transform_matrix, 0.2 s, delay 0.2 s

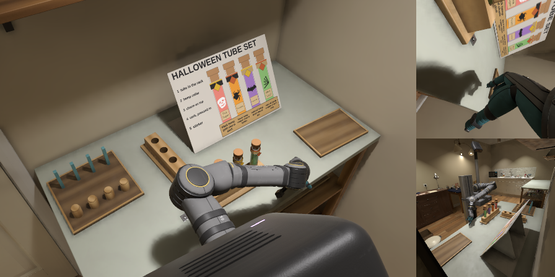R 305 -440 32, -26 -53 -81, 90 -44 0, 56, tips 12 -6 104, 12 88 104, 5 36 63. Base. Camera -71 211 960, 55 -39 -74, -57 -82 0
matrix: 0.358 0.897 -0.259 0.305 0.727 -0.442 -0.526 -0.440 -0.586 0.001 -0.810 0.032; gripper: 0.056; thumb: 0.012 -0.006 0.104; index: 0.012 0.088 0.104; middle: 0.005 0.036 0.063
base: 0.000 0.000 0.000

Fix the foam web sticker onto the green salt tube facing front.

matrix: 0.358 0.897 -0.259 0.306 0.727 -0.442 -0.526 -0.438 -0.586 0.000 -0.810 0.019; thumb: 0.013 -0.006 0.104; index: 0.013 0.092 0.102; middle: 0.005 0.036 0.062
